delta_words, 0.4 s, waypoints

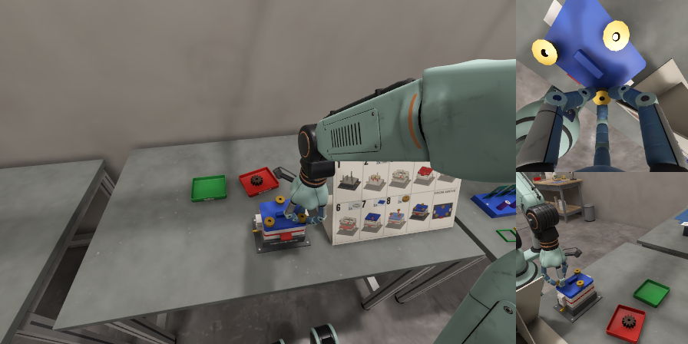R 122 491 324, 0 100 0, 92 0 40, 20, tips 0 -18 146, 16 10 146, -16 10 146. Base. Camera 619, 0 70 71, 100 0 0

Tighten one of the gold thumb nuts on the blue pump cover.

R away 1 cw 54 tipright 1 close 15t500517492i479488487m520485487
